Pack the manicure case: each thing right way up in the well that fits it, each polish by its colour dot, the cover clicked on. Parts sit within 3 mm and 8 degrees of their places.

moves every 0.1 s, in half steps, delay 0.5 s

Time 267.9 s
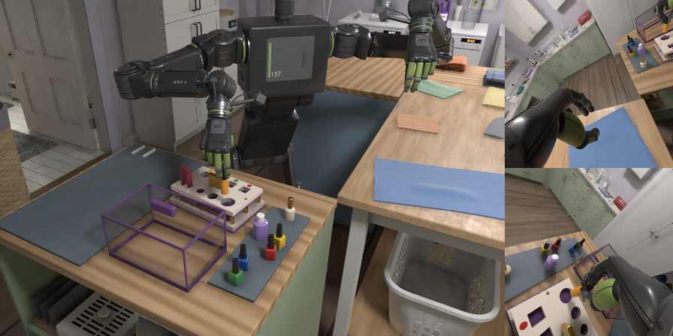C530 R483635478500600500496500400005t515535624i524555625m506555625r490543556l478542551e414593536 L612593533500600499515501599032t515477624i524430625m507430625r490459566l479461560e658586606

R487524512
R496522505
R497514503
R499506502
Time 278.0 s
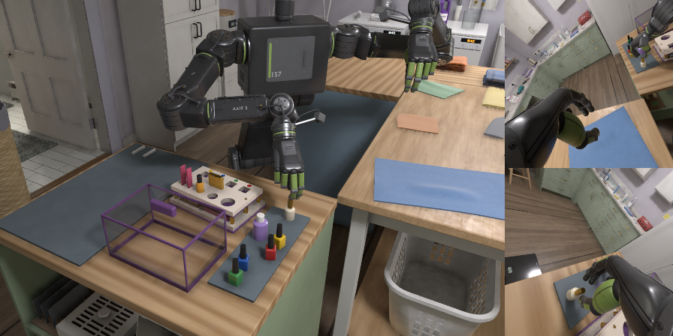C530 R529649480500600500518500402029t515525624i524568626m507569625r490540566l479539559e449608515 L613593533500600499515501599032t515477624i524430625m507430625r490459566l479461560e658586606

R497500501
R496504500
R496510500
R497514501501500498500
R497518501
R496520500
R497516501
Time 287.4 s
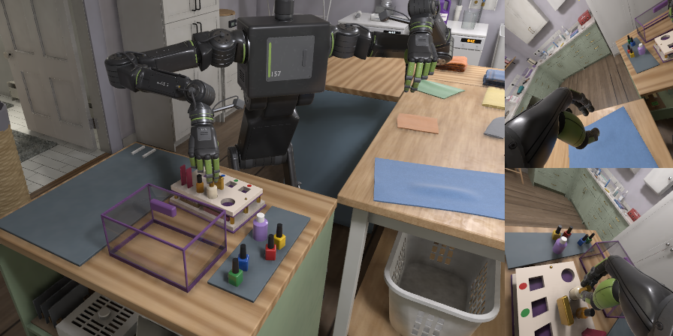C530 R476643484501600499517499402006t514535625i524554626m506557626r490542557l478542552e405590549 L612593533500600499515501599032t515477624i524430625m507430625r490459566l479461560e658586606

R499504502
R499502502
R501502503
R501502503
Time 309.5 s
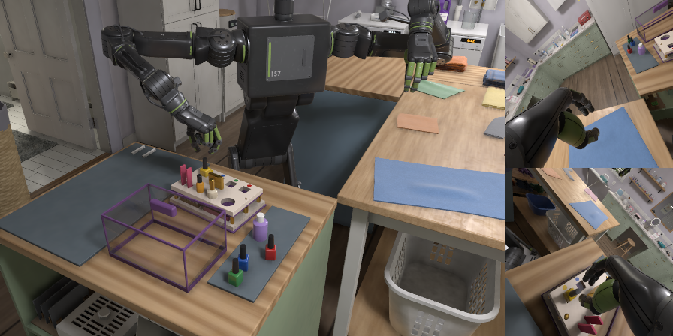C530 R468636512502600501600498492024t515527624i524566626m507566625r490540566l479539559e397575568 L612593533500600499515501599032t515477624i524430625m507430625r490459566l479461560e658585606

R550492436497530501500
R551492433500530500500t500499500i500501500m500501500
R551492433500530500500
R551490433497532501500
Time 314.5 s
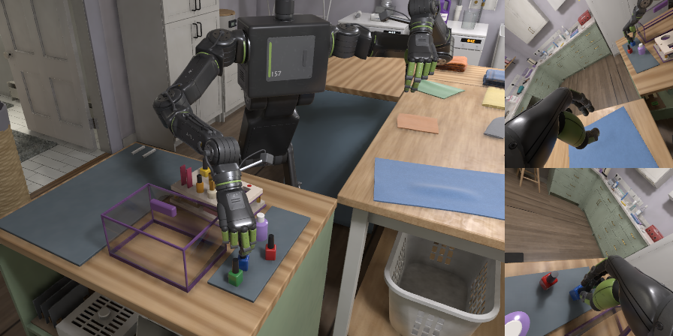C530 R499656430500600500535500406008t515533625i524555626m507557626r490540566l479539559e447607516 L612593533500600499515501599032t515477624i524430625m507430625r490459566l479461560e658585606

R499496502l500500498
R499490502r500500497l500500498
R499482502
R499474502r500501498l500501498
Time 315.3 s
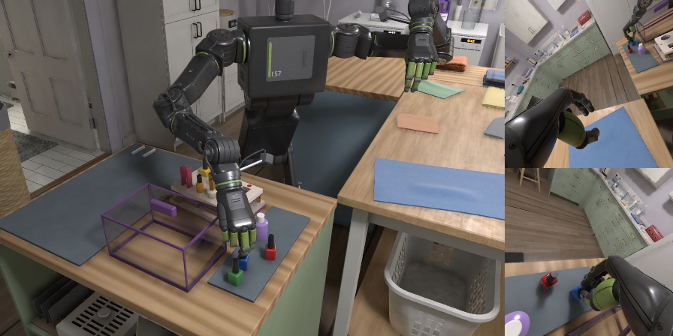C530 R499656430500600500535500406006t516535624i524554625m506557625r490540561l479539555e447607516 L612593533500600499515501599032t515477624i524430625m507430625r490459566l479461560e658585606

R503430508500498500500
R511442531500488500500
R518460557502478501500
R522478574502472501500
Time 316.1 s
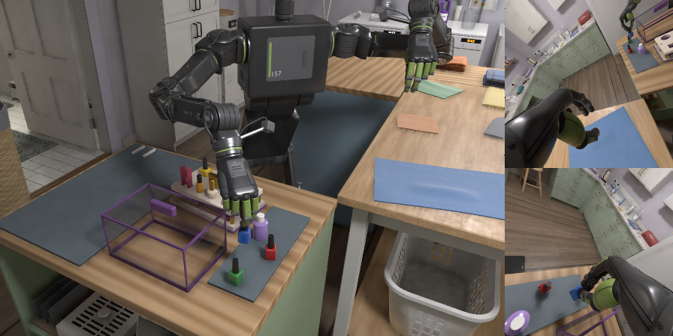C530 R500635433500600500539500408006t516535624i524554625m506557625r490542558l478541552e444599515 L612593533500600499515501599032t515477624i524430625m507430625r490459566l479461560e658585606

R501502587503468499500
R497498585501470498500
R492498588500470500500
R487500585502468501500
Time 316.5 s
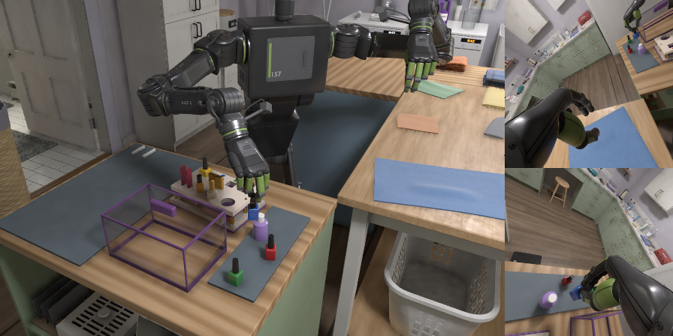C530 R505632450500600500558500418006t515535624i523553625m506557626r490543557l478541552e435599519 L612593533500600499515501599032t515477624i524430625m507430625r490459566l479461560e658586606

R482502586502468501500
R471504581503468499500
R458502576503466499500
R447502565501466498500
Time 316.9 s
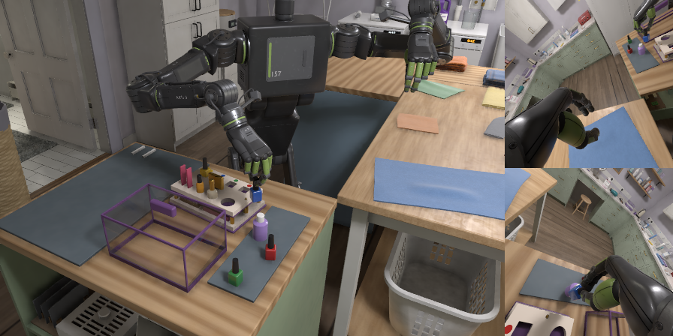C530 R505632469500600500575500434005t515535624i523553625m506557626r490543556l478542551e425600526 L612593533500600499515501599032t515477624i524430625m507430625r490459566l479461560e658585606

R440504557501468498500
R438506550502470501500
R441506545502474501500
R447506539500476500500
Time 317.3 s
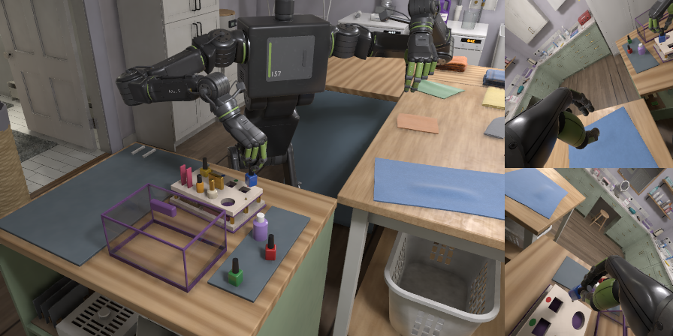C530 R501633487500600500589500454005t515535624i523553625m506557626r490543556l478542551e415597535 L612593533500600499515501599032t515477624i524430625m507430625r490459566l479461560e658585606

R455506531500480500500
R469514522502488501500t501507498i499498499m500494497
R484522513502492501500t501506499i499499500
R493522506
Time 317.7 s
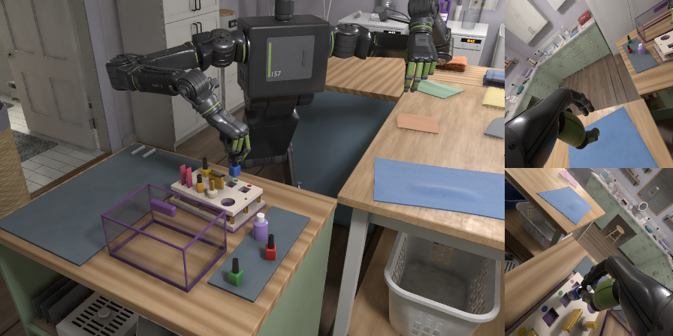C530 R489634500500600500597500477005t515535624i523553625m506557626r490543556l478542551e405591548 L612593533500600499515501599032t515477624i524430625m507430625r490459566l479461560e658586606

R498516504m499495498r500500501l501500501
R499506502t500507498i500498499
hold
hold
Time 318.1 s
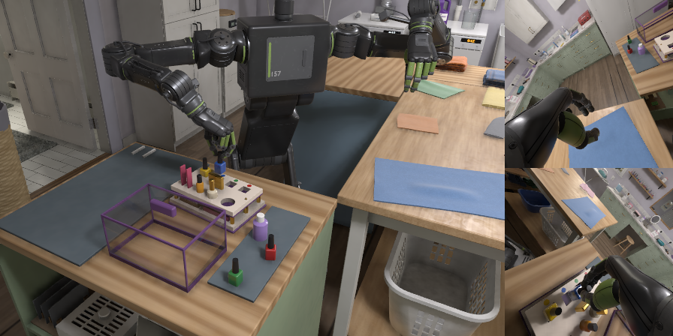C530 R479636506500600500600500491005t515535624i523553625m507557626r490543556l478542551e401584557 L612593533500600499515501599032t515477624i524430625m507430625r490459566l479461560e658586606

hold
hold
R499500502
R497502501501496498500
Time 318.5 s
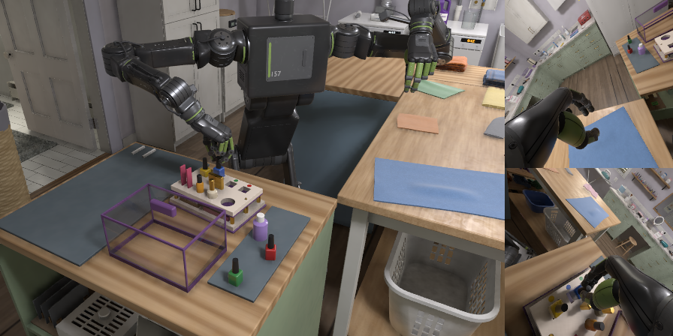C530 R478640507500600501600500493006t515534624i523554625m506557626r490543557l478542552e401584557 L612593533500600499515501599032t515477624i524430625m507430625r490459566l479461560e658586606

R497504501501494498500
R497504501500494500500
R497502501500496500500
R499500502
hold
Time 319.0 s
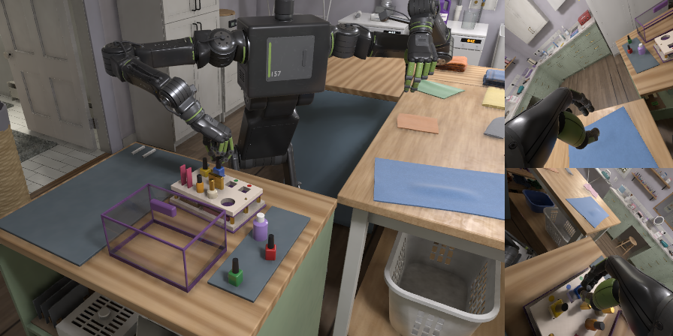C530 R478641507500600501600500493006t516535624i523554625m506557626r490543558l479542552e401584557 L612593533500600499515501599032t515477624i524430625m507430625r490459566l479461560e658586606

hold
R499498502
hold
hold
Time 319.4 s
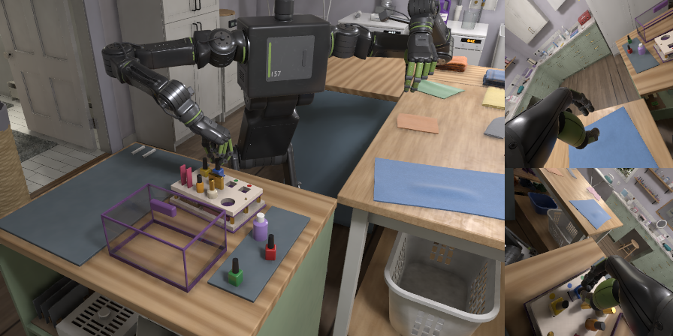C530 R477642507501600501600499497006t516535624i523554625m506557626r490543558l479542552e401585557 L612593533500600499515501599032t515477624i524430625m507430625r490459566l479461560e658586606

hold
R499498502t499506498l500499500
hold
R499500502
R499502502
R499504502
R499504502
R499504502
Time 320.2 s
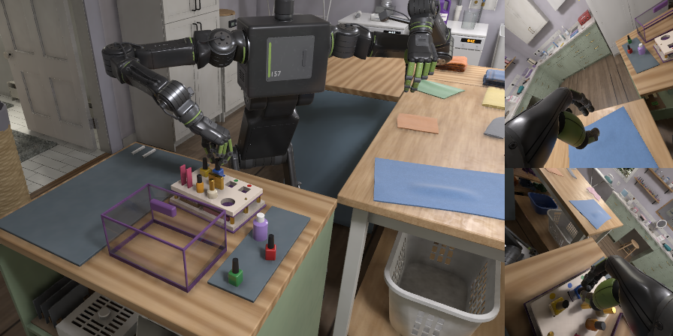C530 R477642507501600501600499497006t515535624i523554625m506557626r490543558l479542552e401585557 L612593533500600499515501599032t515477624i524430625m507430625r490459566l479461560e658586606

R499504502
R501504503
R501504503
R499504502
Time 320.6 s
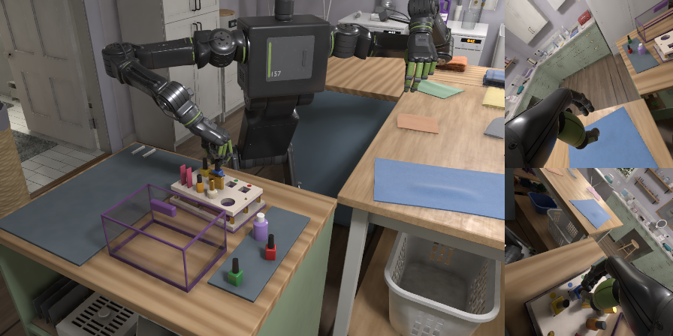C530 R477643506501600501600499497006t515534624i523554625m506557626r490543558l478541552e401585557 L612593533500600499515501599032t515477624i524430625m507430625r490459566l479461560e658586606

R499504502
R501502503
R501500503
R499500502
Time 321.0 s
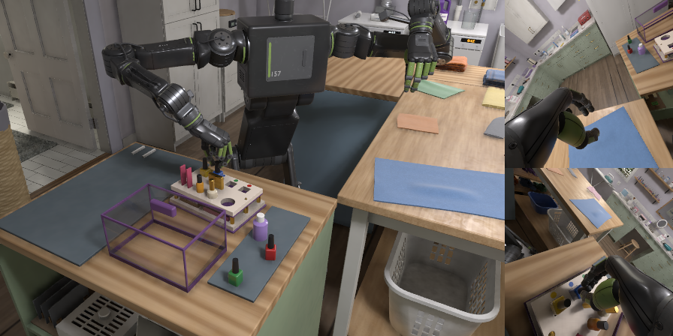C530 R477644506501600501600499497006t515534624i523554625m506557626r490543558l478541552e401585557 L612593533500600499515501599032t515477624i524430625m507430625r490459566l479461560e658586606

R499500502
R499500502
R499502502
hold
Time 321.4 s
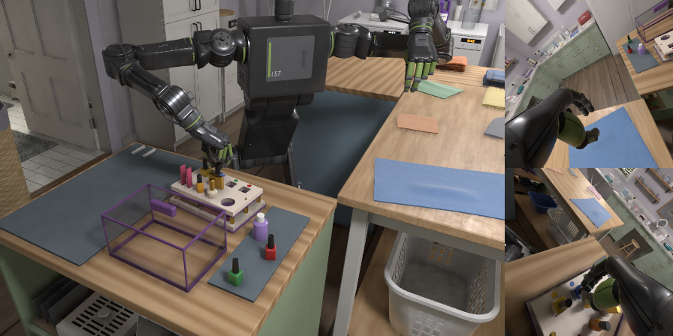C530 R477645506501600501600499497006t515534624i523554625m506557626r490543558l478541552e401586556 L612593533500600499515501599032t515477624i524430625m507430625r490459566l479461560e658586606

R499498502t499508497m500495497
Rr500500499l500501500
Rt499508498l500501499
hold
hold
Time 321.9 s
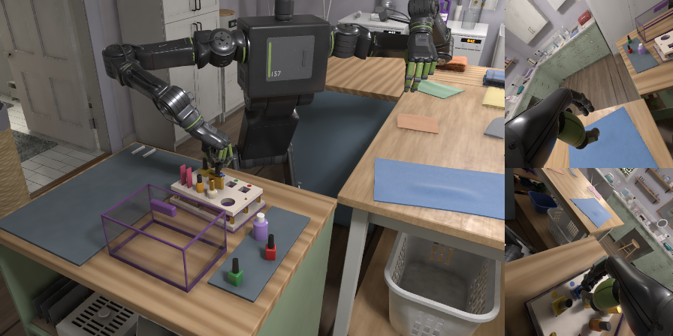C530 R477646507501600501600499497006t515534624i523554625m506556626r490543558l478541552e401586556 L612593533500600499515501599032t515477624i524430625m507430625r490459566l479461560e658586606

hold
Rt500505499m500497499
Rt500501500i500499500m500499500
Rt500498500i500502500m500502500
Rt500496500i500504500m500504500
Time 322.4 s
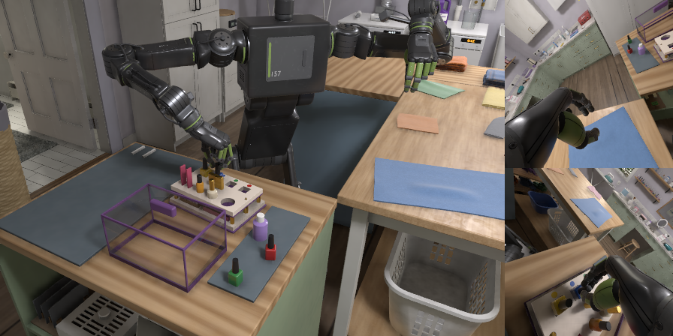C530 R477646507501600501600499497006t515535624i523554625m506556625r490543557l478542551e401586556 L612593533500600499515501599032t515477624i524430625m507430625r490459566l479461560e658586606

Rt500493500i500511501m500509500r500499501l500499501
Rt500493500i500511500m500508500r500499504
Rt500497500i500507500m500505500l501498505
Rl501499503
R501494503r500498504l501499506
R501488503r500498504
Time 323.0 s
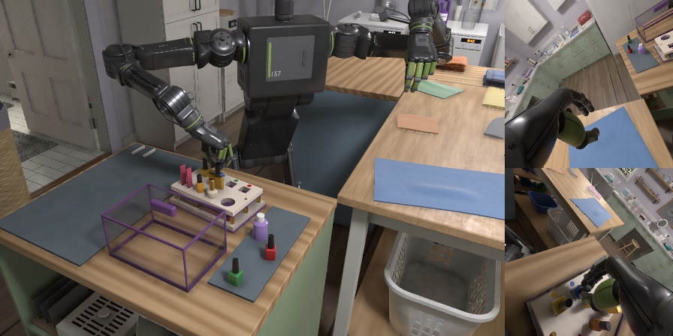C530 R477646507501600501600500497010t515532624i524556625m506559625r490543557l478542551e401586556 L612593533500600499515501599032t515477624i524430625m507430625r490459566l479461560e658586606

R499482502l500499504
R498476504r500500502
R500472504
R501470503r500501501
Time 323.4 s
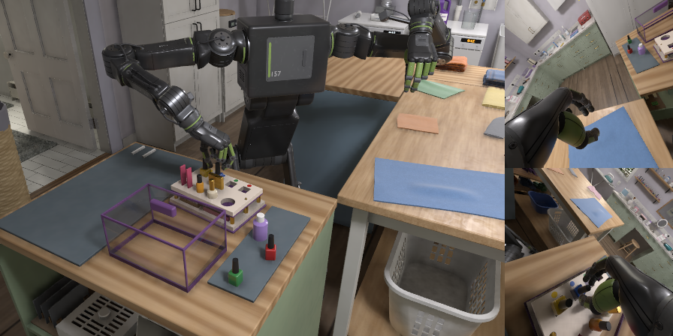C530 R477646507501600501600499497024t515527624i524566625m506566625r490541561l478540555e401586556 L612593533500600499515501599032t515477624i524430625m507430625r490459566l479461560e658586606

R500472500
R499478502
R499484502r500500501
hold
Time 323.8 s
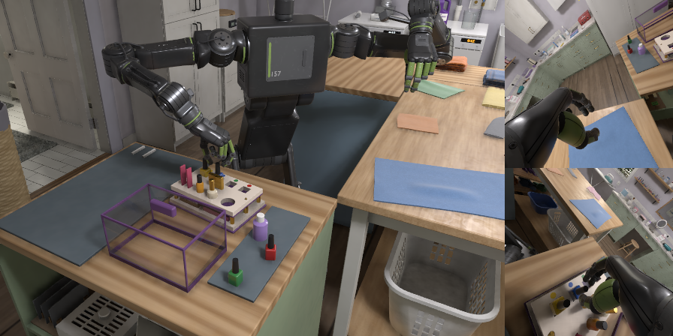C530 R477642507501600501600499497024t515527624i524566625m506566625r490540565l478539559e401585557 L612593533500600499515501599032t515477624i524430625m507430625r490459566l479461560e658586606

hold
hold
R503498497500502500500
R508496490500506500500i500501500
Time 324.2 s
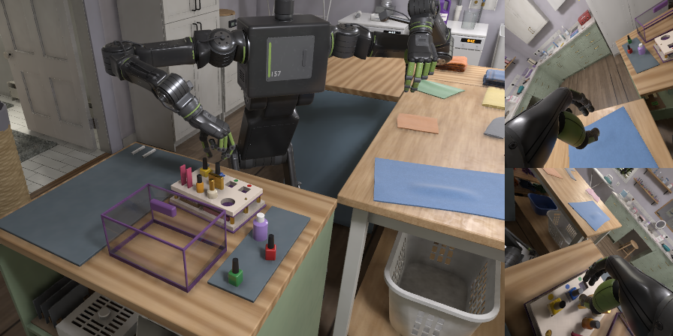C530 R477637507501600501600499497024t515527624i524566625m506566625r490540566l478539560e400584557 L612593533500600499515501599032t515477624i524430625m507430625r490459566l479461560e658586606

R513496484500510500500
R516496476500516500500m500501500
R522496468498520499500
R526496459498524499500t500499500
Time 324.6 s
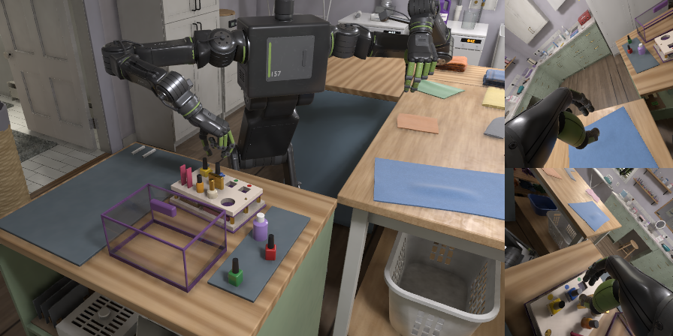C530 R477636507501600501600500496024t515527624i524566625m506566625r490540566l478539560e400584557 L612593533500600499515501599032t515477624i524430625m507430625r490459566l479461560e658586606

R531496450500528500500
R538496444499532502500i500501500m500501500
R539494442499534502500
R538494440498536499500t500499500i500501500
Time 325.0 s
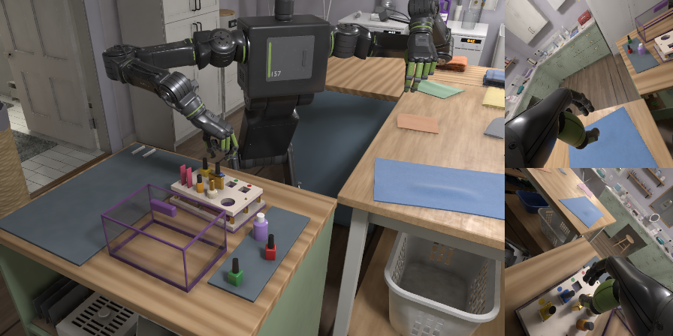C530 R480636502501600501599499487024t515527624i524566625m506566625r490540566l478539560e402587554 L612593533500600499515501599032t515477624i524430625m507430625r490459566l479461560e658586606

R536496439498536499500
R533498440499534502500t500499500i500501500m500501500
R534496438499534502500
R534496438497534501500t500499500e544510455
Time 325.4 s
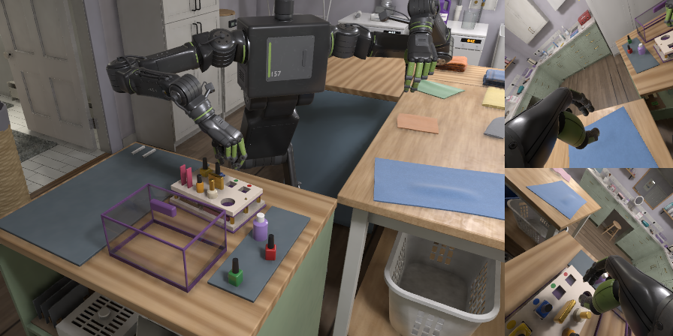C530 R488635490500600501594500466026t515526624i524567625m506567625r490540566l478539560e407593546 L612593533500600499515501599032t515477624i524430625m507430625r490459566l479461560e658586606

R530498439497536501500
R521498437498536499500
R511500437498534499500
R503502434497534501500
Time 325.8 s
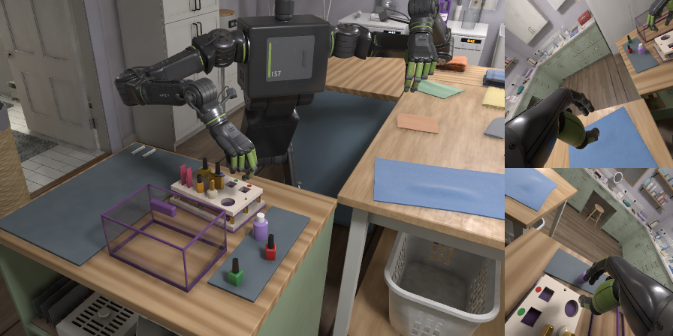C530 R495635476500600501581501442028t515526624i524568625m506568625r490540566l478539560e415599536 L612593533500600499515501599032t515477624i524430625m507430625r490459566l479461560e658585606

R498502432499536502500
R491500432499536502500
R487502432497534501500
R485502431498534499500
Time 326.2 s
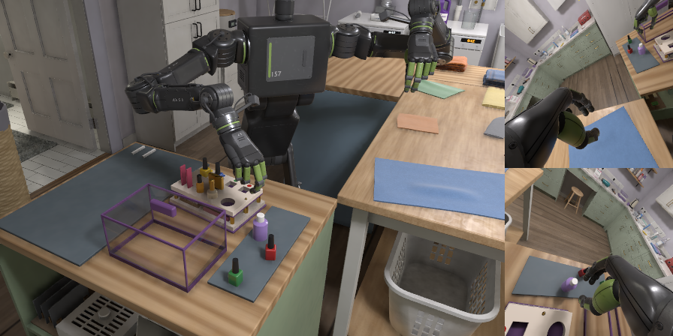C530 R502635462501600501563500422029t515525624i524568625m506569625r490540566l478539560e425601527 L612593533500600499515501599032t515477624i524430625m507430625r490459566l479461560e658586606

R483502430500534500500
R485502431499534502500
R486506429497534501500
R485510431497532501500
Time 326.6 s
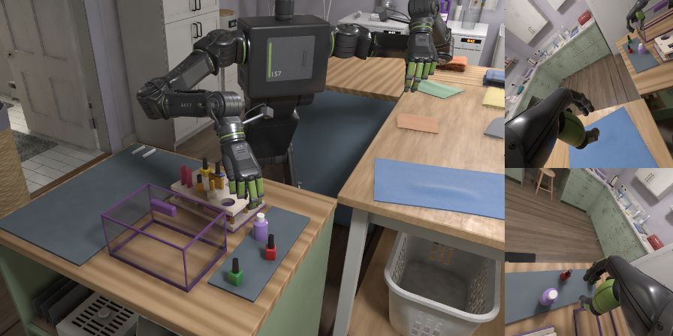C530 R501635446500600501540501408029t515525624i524568625m506569625r490540566l478539560e435602520 L612593533500600499515501599032t515477624i524430625m507430625r490459566l479461560e658586606

R488524445497526501500
R490536461497520501500
R494542478497512501500
R497540492
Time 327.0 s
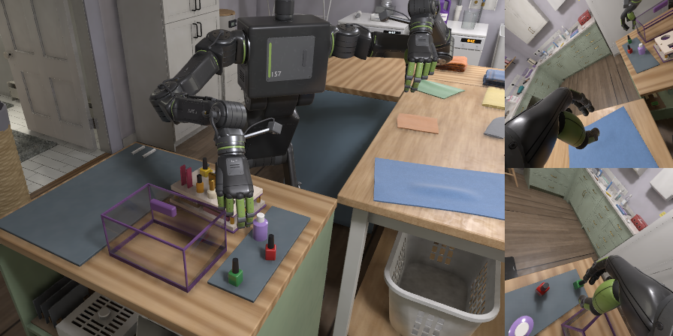C530 R498636430500600501515501401029t515525624i524568625m506569625r490540566l478539560e445601515 L612593533500600499515501599032t515477624i524430625m507430625r490459566l479461560e658586606

R499528502
R498518504500500500500
hold
hold
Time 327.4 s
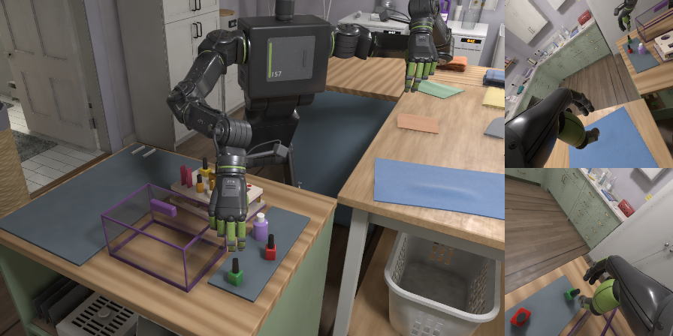C530 R496643419500600500497500400029t515525624i524568625m506569625r490540566l478539560e458600511 L613593533500600499515501599032t515477624i524430625m507430625r490459566l479461560e658585606

R499498502
hold
hold
R497502503
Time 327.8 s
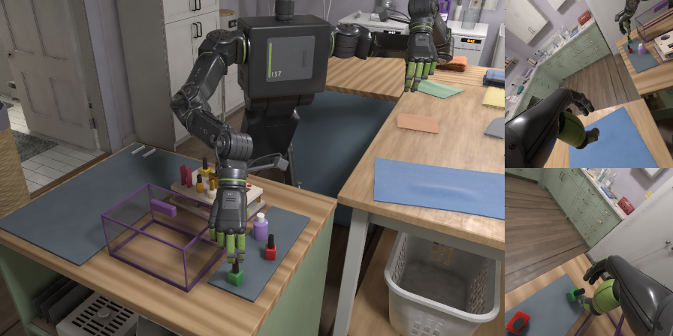C530 R496649419500600500496500400029t515525624i524568625m506569625r490540566l478539560e460603511 L612593533500600499515501599032t515477624i524430625m507430625r490459566l479461560e658585606

R497506503
R495512502500502500500
R493518501
R495520502e502502501
R497520503e502502501
R497514503e504504502
